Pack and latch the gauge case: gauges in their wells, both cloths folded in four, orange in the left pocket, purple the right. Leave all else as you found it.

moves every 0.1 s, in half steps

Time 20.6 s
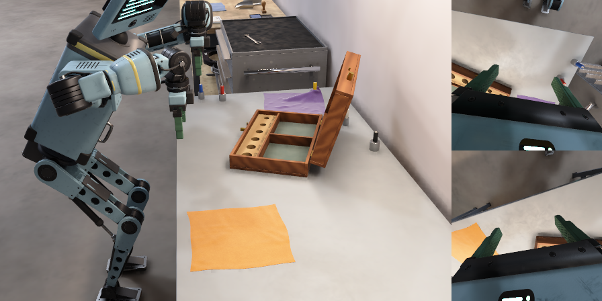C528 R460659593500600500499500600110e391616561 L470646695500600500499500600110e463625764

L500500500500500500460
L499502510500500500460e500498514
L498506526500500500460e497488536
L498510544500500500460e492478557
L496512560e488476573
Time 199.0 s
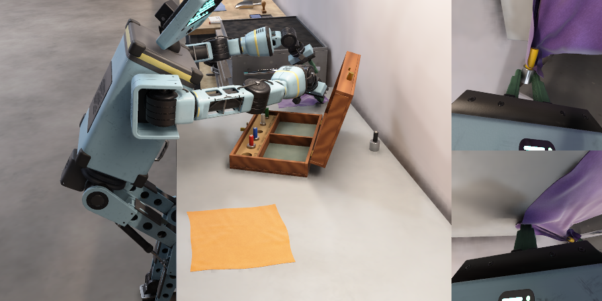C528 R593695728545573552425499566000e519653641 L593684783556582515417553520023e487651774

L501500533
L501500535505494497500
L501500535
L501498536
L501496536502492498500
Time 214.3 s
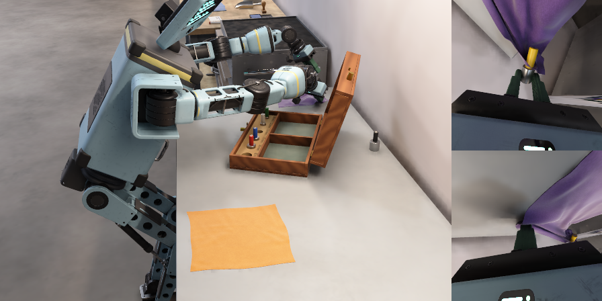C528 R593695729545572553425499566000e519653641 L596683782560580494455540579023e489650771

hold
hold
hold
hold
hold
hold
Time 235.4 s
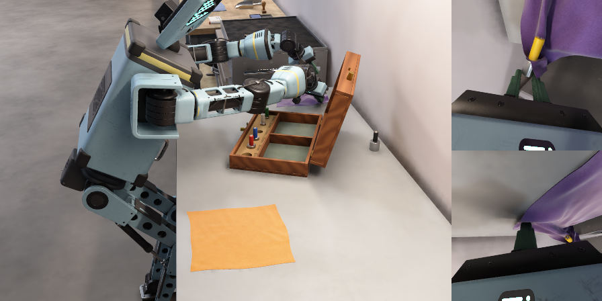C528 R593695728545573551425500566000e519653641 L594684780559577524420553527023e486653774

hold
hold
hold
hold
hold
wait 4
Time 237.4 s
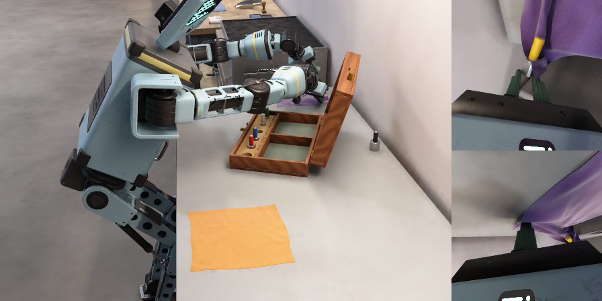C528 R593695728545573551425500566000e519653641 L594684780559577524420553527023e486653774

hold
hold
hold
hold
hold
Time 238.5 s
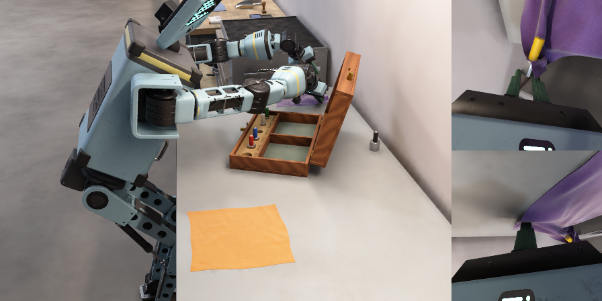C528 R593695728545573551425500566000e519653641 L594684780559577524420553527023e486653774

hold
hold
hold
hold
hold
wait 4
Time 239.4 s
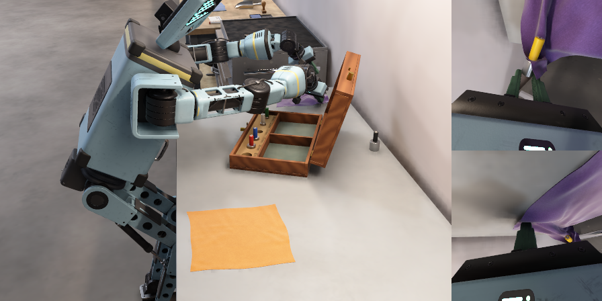C528 R593695728545573551425500566000e519653641 L594684780559577524420553527023e486653774

hold
hold
hold
hold
hold
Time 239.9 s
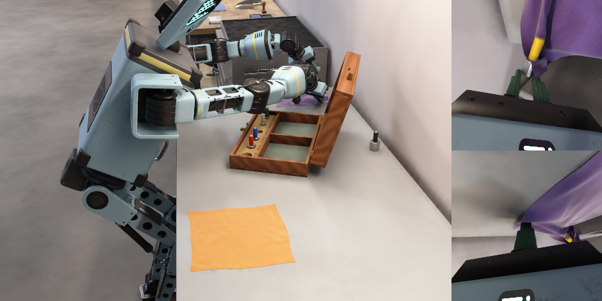C528 R593695728545573551425500566000e519653641 L594684780559577524420553527023e486653774

hold
hold
hold
hold
hold
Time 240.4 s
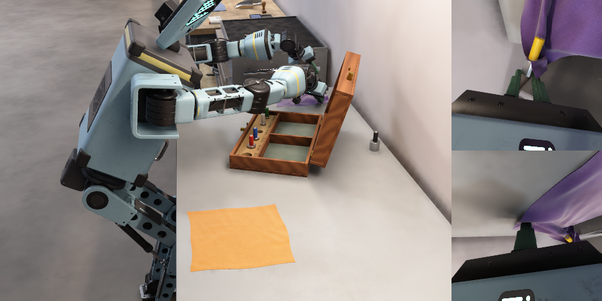C528 R593695728545573551425500566000e519653641 L594684780559577524420553527023e486653774

hold
hold
hold
hold
hold
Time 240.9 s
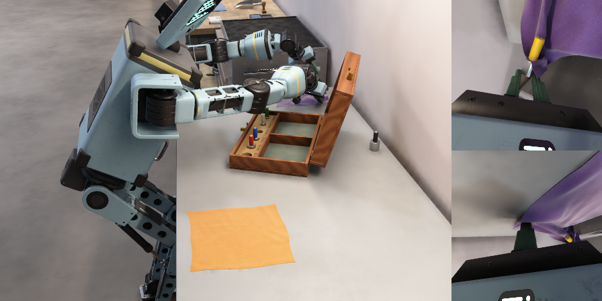C528 R593695728545573551425500566000e519653641 L594684780559577524420553527023e486653774

hold
hold
hold
hold
hold
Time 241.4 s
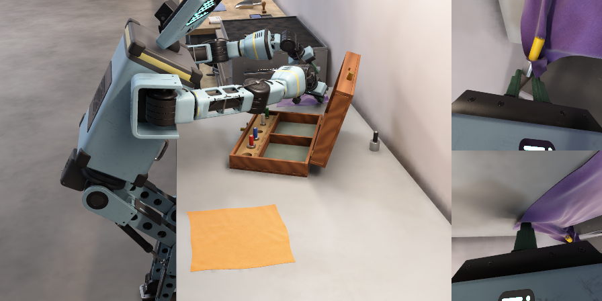C528 R593695728545573551425500566000e519653641 L594684780559577524420553527023e486653774

hold
hold
hold
hold
hold
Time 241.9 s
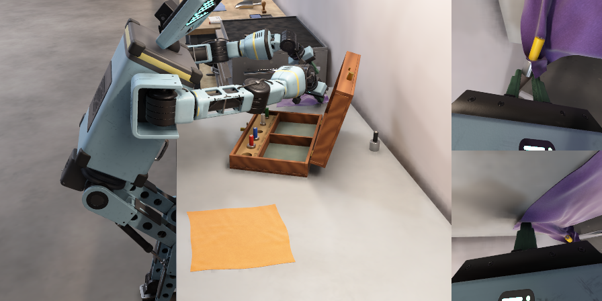C528 R593695728545573551425500566000e519653641 L594684780559577524420553527023e486653774

hold
hold
hold
R505536480
R503518480
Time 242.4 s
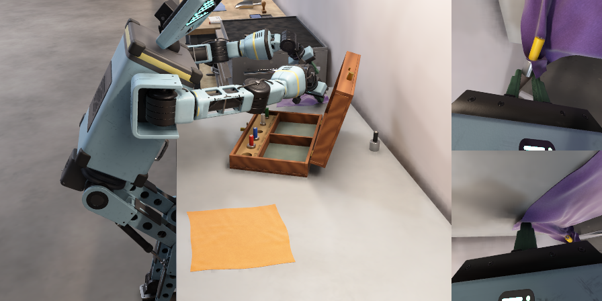C528 R593695728545573551425500566000e520653640 L594684780559577524420553527023e486653774

R496494487
R484470496493502505500
R457464504491502507500
R432478509486502510500
R422496511486502512500
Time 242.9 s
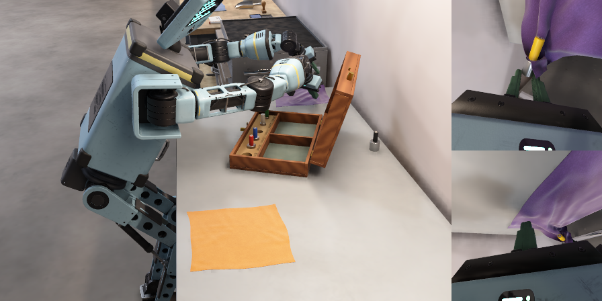C528 R585689727541580544427501568000e522649637 L594684780559577524419553527023e486653774

R422502511488504512500e503488496
R420504511488504512500e500488502
R420504511488502510500e497490508
R417504513488502510500e494492513
R422504511488502512500e493494519
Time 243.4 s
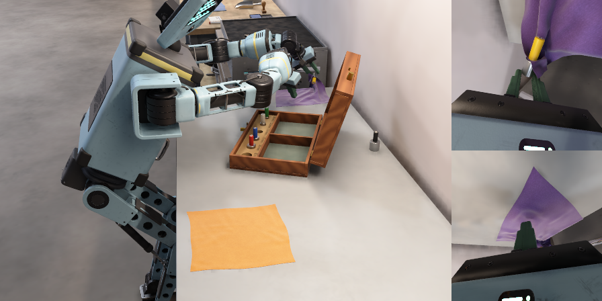C528 R563690730534588533429501570000e521646638 L594684780559577524419553527023e486653774

R430504512488502510500
R440502512491502509500
R452502507493502507500
R467502503495500505500
R484502502497500504500
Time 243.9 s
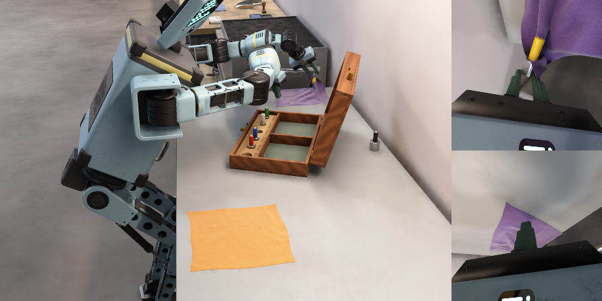C528 R548690732528592526430501571000e519646642 L594684780559577524419553527023e486653774

hold
hold
hold
hold
hold
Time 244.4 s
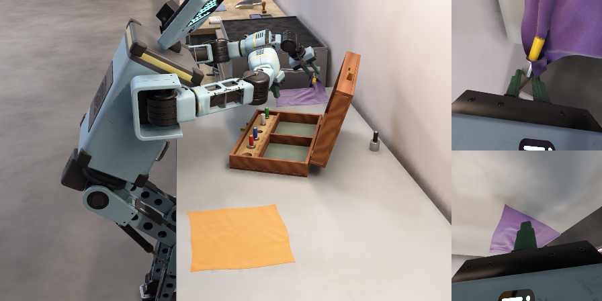C528 R547690732527593525430501571000e519646642 L594684780559577524419553527023e486653774

hold
hold
hold
hold
hold
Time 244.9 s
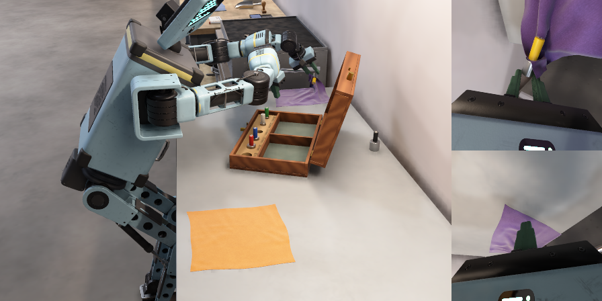C528 R548690732527593525430501571000e519646642 L594684780559577524419553527023e486653774

hold
hold
R502500502
R505502505500500498500
R505504507502500498500
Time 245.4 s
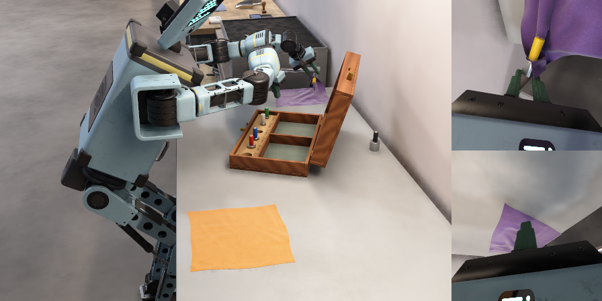C528 R548691733528593526430501571000e519646643 L594684780559577524419553527023e486653774

R505506507502500498500
R507506507502500498500
R507506507504500499500
R507506507
R507506505502498498500
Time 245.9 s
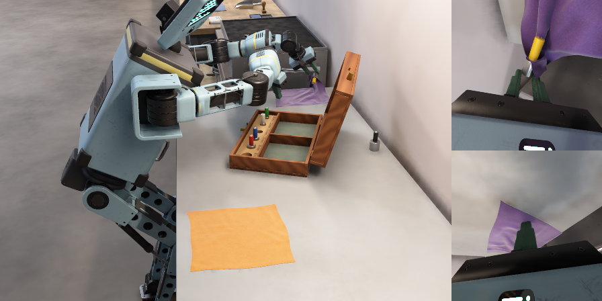C528 R550692734529592528430500571000e518647644 L594684780559577524419553527023e486653774

R507506507502498498500
R507506505502500498500
R503508505
R502510502
R500512500
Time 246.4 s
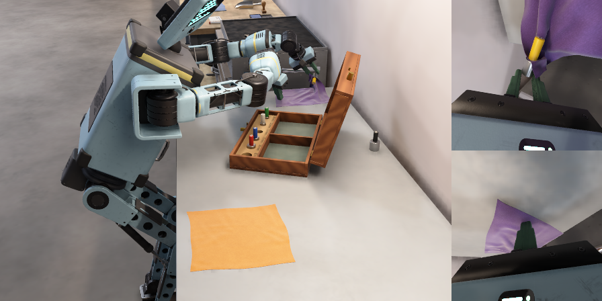C528 R551694736530591529429500571000e518648644 L594684780559577524419553527023e486653774

R500512500
R500512500
R500500500
hold
hold
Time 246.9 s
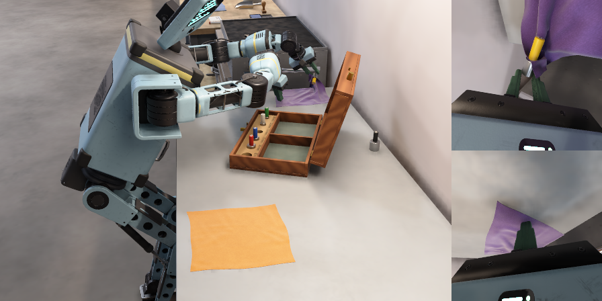C528 R551695736530591529429500571000e518649644 L594684780559577524419553527023e486653774

hold
hold
hold
hold
hold
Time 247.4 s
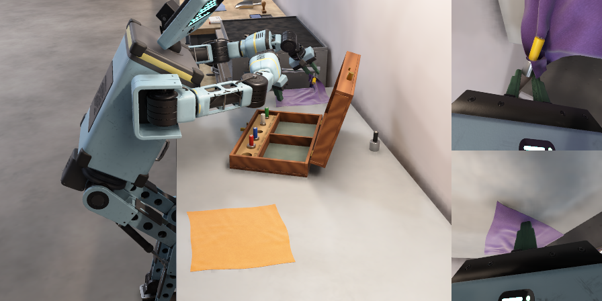C528 R551695736530591529429500571000e517649644 L594684780559577524419553527023e486653774

hold
hold
hold
hold
hold
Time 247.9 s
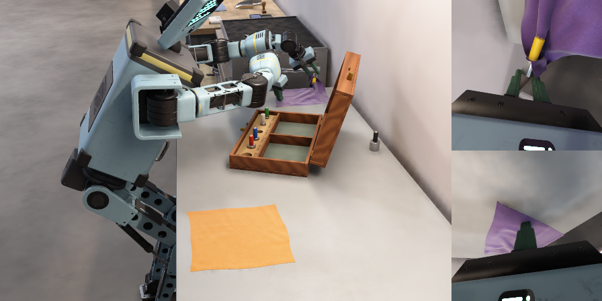C528 R551695736530591529429500571000e517649644 L594684780559577524419553527023e486653774

hold
hold
hold
hold
hold
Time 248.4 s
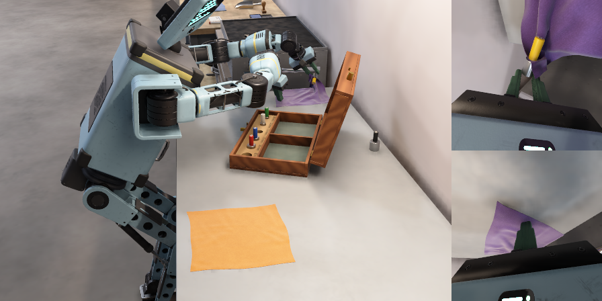C528 R551695736530591529429500571000e517649644 L594684780559577524419553527023e486653774

hold
hold
hold
hold
hold
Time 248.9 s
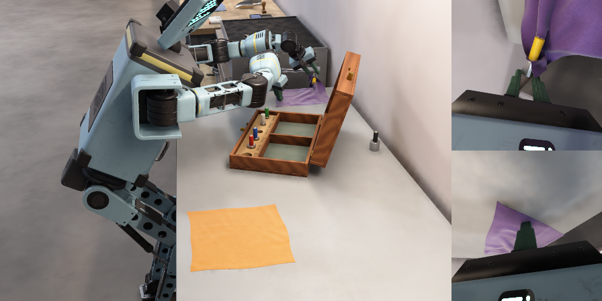C528 R551695736530591529429500571000e517649644 L594684780559577524419553527023e486653774

hold
hold
hold
hold
hold
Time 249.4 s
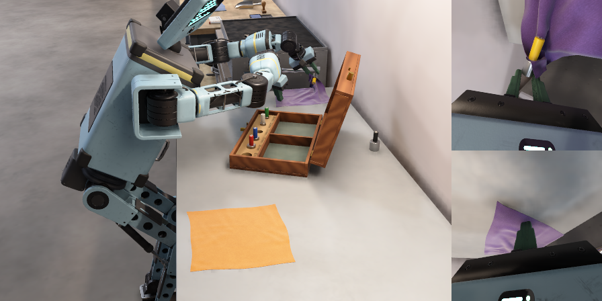C528 R551695736530591529429500571000e517649644 L594684780559577524419553527023e486653774

hold
hold
hold
hold
R500502500 L501500496
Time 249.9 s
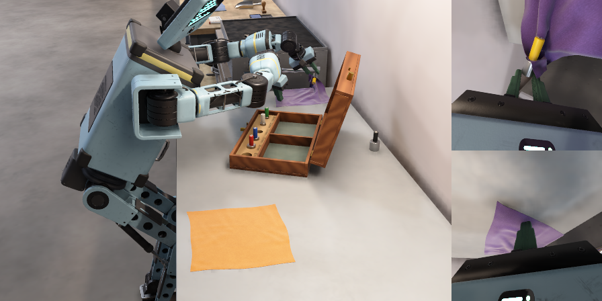C528 R551695736530591529429500571000e517649644 L594684780559577524419553527023e486653774

R500504500 L499498492
L499498490
R498504498 L499500492
R496504497 L497500492
R493504495500500500500 L493500493
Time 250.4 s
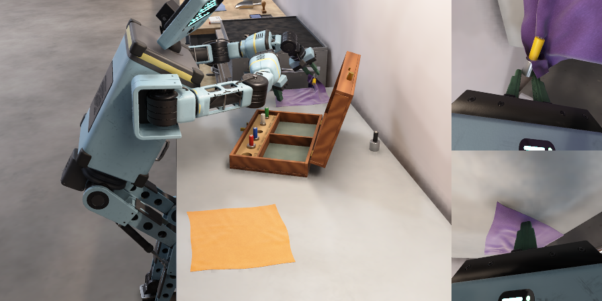C528 R551695736530591530429500571000e518649644 L594684777559577524419553527023e486654774

R485504492 L487498494
R477504489 L479500491
R470504486 L472500486
R464506481 L464500481
R459506478 L458500480
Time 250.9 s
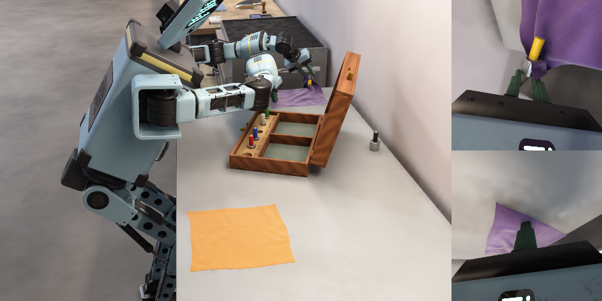C528 R545695732530591530429500571000e521650639 L588684774559577524419553527023e482656779

R453504475 L455498477
R447506474e512500473 L449500475
R443506472 L447500472
R440506467 L444500470e470500526
R440506467 L442500470e472498524
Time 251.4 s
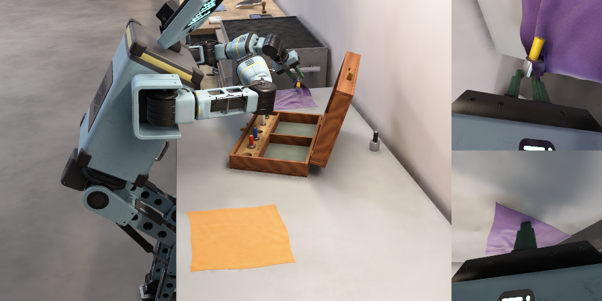C528 R532695726530590530429500571000e524651632 L575684768559577524420553527023e474658787

R440504467 L442500470e473500522
R438504469 L444502470
R439504471 L444500470
R443504472 L445500472
R447504472 L447500474
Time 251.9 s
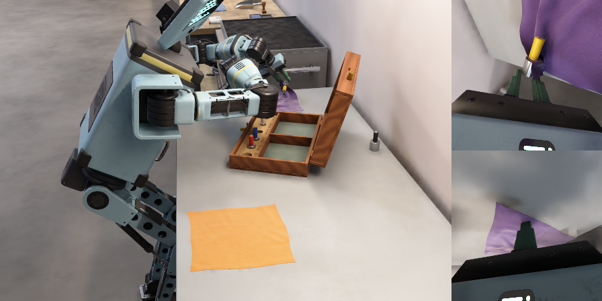C528 R515695717530590530429500571000e525652628 L558684758559577524420553527023e466659792

R449504473e501500494 L451500475
R455504475e500498498 L459498478
R461504478 L462500481
R468504483 L470502484
R476504486 L477500489
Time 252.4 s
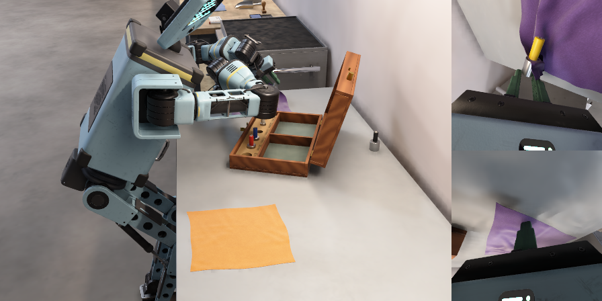C528 R504695711530591530429500571000e525652627 L547684753559577524420553527023e463659794

R483504492 L485500492
R489504494 L489500494
hold
R498504498
hold
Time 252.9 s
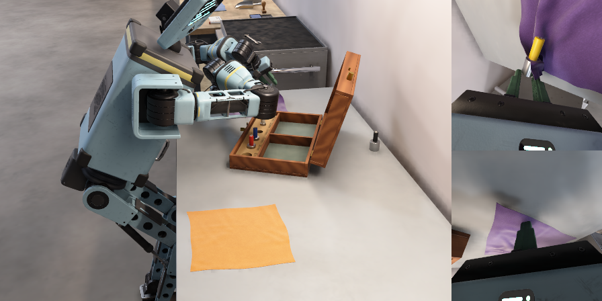C528 R501695710530591530429500571000e525653628 L544684751559577524419553527023e462659794

hold
hold
hold
L498498500
L496494499
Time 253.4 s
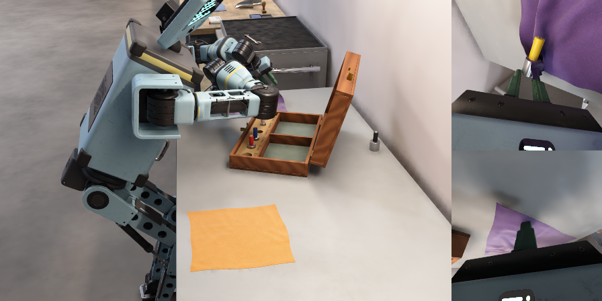C528 R501695710530591530429500571000e525653628 L544684751559577524419553527023e462659794

L496494499
hold
hold
hold
hold
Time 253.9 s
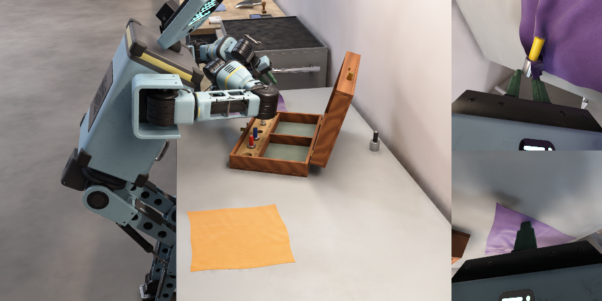C528 R501695710530591530429500571000e525653628 L544684751559577524419553527023e462659794

hold
hold
hold
hold
hold
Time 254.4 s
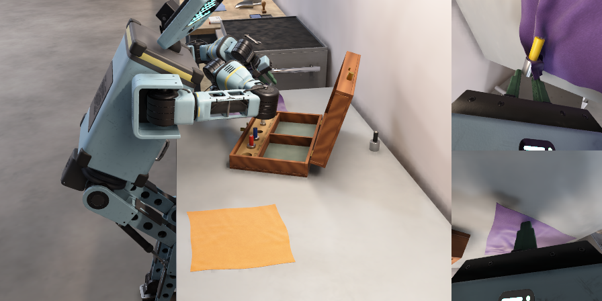C528 R501695710530591530429500571000e525653628 L544684751559577524419553527023e462659794

hold
hold
hold
hold
hold
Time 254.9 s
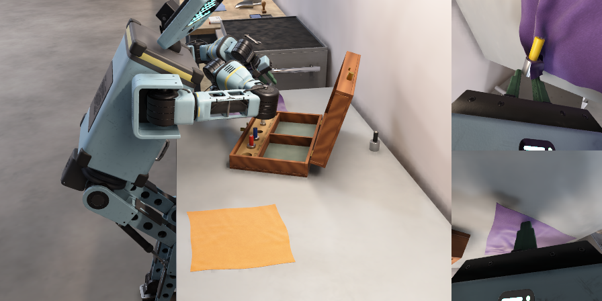C528 R501695710530591530429500571000e525653628 L544684751559577524419553527023e462659794

hold
hold
hold
hold
hold
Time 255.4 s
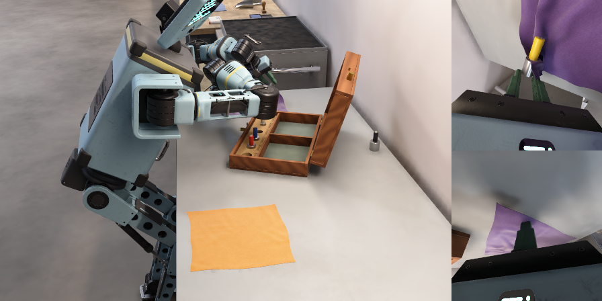C528 R501695710530591530429500571000e525653628 L544684751559577524419553527023e462659794

hold
hold
hold
hold
hold
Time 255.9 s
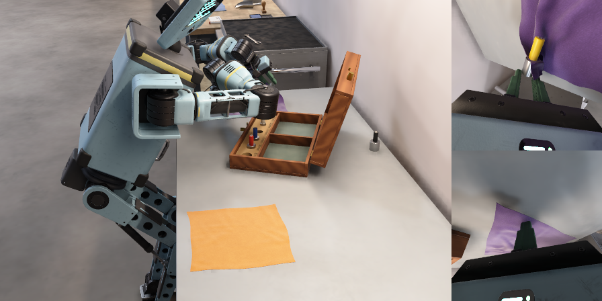C528 R501695710530591530429500571000e525653628 L544684751559577524419553527023e462659794

hold
hold
hold
hold
hold
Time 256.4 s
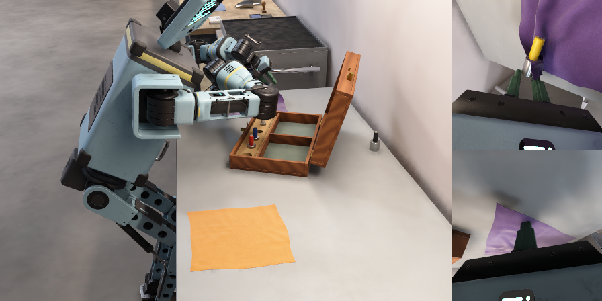C528 R501695710530591530429500571000e525653628 L544684751559577524419553527023e462659794

hold
hold
hold
hold
hold
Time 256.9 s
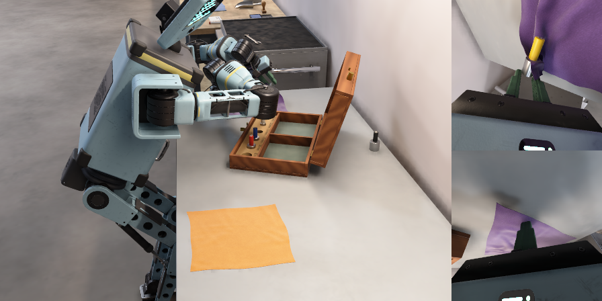C528 R501695710530591530429500571000e525653628 L544684751559577524419553527023e462659794

hold
hold
hold
hold
hold
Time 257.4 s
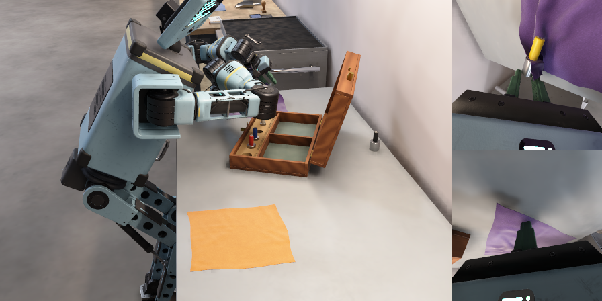C528 R501695710530591530429500571000e525653628 L544684751559577524419553527023e462659794

hold
R500492500 L500500498494502501500
R500478500 L503500496488506502500
R502462500 L503500496483508506500e486492510
R506454501500500498536 L503500494479510507500e486492510
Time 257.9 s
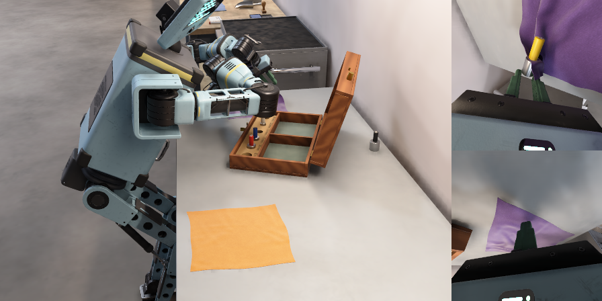C528 R501692709530591530429500571000e525650628 L544684751558579518419553526023e460659795

R515456506503498494500 L505500495475510507500e484496510
R522464513507498491500 L505500493473510506500
R528474516510498485500e503478494 L505500493473512506500
R530480518512498484500e503482492 L505500493475512509500
R531482521512496484500 L505500493473512508500
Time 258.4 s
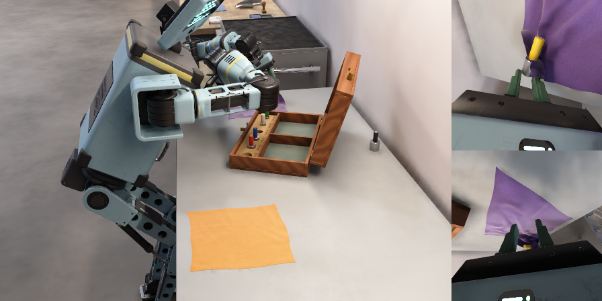C528 R507682713538585537428502570036e526645627 L546684749552585490418553521023e457658797

R533484521513496482500 L505500493473512508500
R535484521513496482500 L505498493473510506500
R535482521514496484500 L505498493473510506500
R537482521515498482500 L503498492473512506500
R535482521513498482500 L503496492473512506500
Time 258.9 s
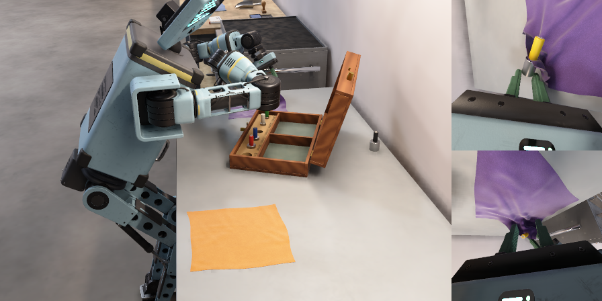C528 R517677719550572548427505568036e527644625 L547684747543582463416552517023e456661797

R533482521512496484500 L503498492475512509500
R536482519512496484500e504492488 L505496493475512509500
R536482519513496482500 L505496493473510508500
R533482521513498482500 L503496494473510508500
R531482521515498482500 L503496494473512508500
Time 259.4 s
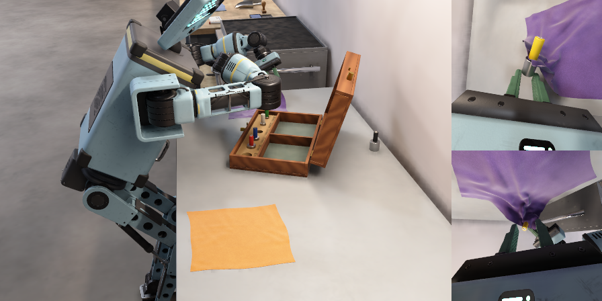C528 R527672725559557557426510566036e527643623 L548683745532573440414549513023e458664795

R533482521515496482500 L503496494473512508500
R532484519512496486500 L503496494477510507500
R526484516510498487500 L503496494481508505500
R519488511508498489500 L503496496483506504500
R513492508505498493500e500496498 L500498498487504504500
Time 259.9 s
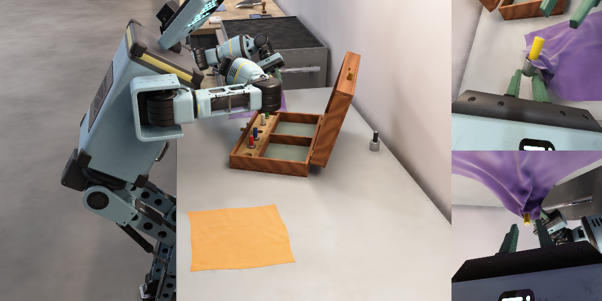C528 R534668729564543564426513566036e528644622 L549682744522560423412547511023e462667792

hold
hold
hold
R500500500
hold
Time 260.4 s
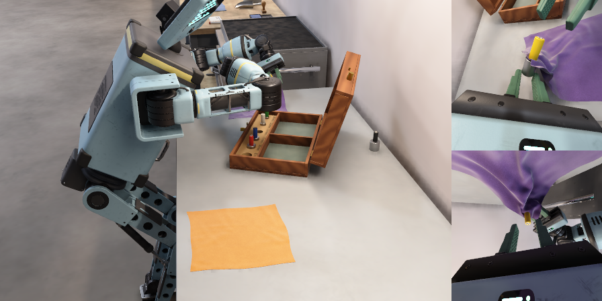C528 R535668730564541565425513565036e528644622 L549682744520559422412546511023e463668791

hold
hold
hold
hold
hold
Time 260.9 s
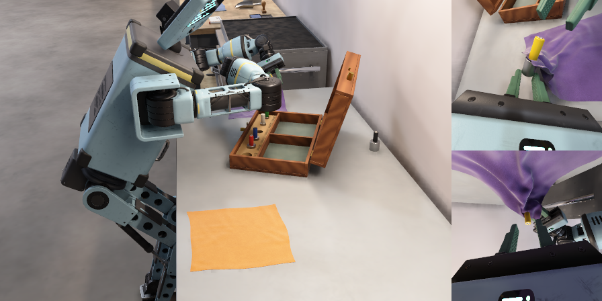C528 R535668730564541565425513565036e528644622 L549682744520559422412546511023e463668791

hold
hold
R505502505500500500488
R510504512
R516508516
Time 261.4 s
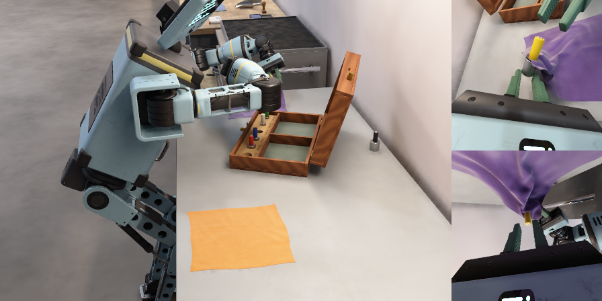C528 R536668731564541565425513565024e527644623 L549682744521559422412546511023e463668791

R518510519
R521512521
R521512523
R521512523
R517510521
